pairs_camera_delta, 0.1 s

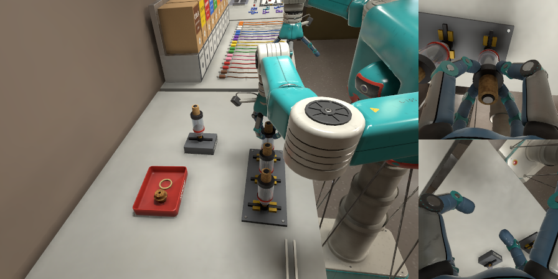R 287 -295 914, 10 77 63, -20 63 -75, 48, tips 0 -31 111, 97 0 108, 0 31 111, -95 0 110. L 168 -22 716, 10 77 62, -65 -42 63, 33, tips 0 23 122, 23 0 122, 0 -23 122, -23 0 122. Base. Camera 564, -10 -77 -63

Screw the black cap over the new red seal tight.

R: position x=+0 y=+0 z=+0 grip=+1 thumb thumb_x=+0 thumb_y=-1 thumb_z=+0 index index_x=+0 index_y=+0 index_z=+0 middle middle_x=+0 middle_y=+0 middle_z=+0 ring ring_x=-2 ring_y=+0 ring_z=-2 | L: position x=+0 y=+0 z=+0 rotation rx=+2.7 ry=+20.7 rz=+17.1 grip=-15 thumb thumb_x=+0 thumb_y=-13 thumb_z=-6 index index_x=-19 index_y=+0 index_z=-9 middle middle_x=+0 middle_y=+20 middle_z=-10 ring ring_x=+19 ring_y=+0 ring_z=-9 | base forward=+0 left=+0 turn_left=+0.0
